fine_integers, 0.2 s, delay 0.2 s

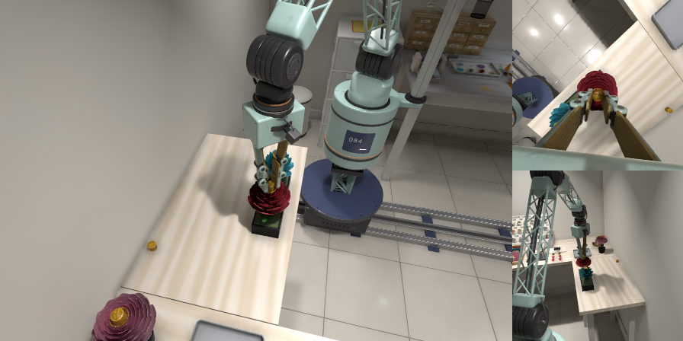R 725 -303 196, 0 0 -100, 64 -76 0, 24. Base. Camera 1278 -208 788, -69 -17 -70, -23 97 0
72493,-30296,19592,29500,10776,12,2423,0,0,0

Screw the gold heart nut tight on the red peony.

72395,-30334,19595,31398,669,50,2036,0,-5,0
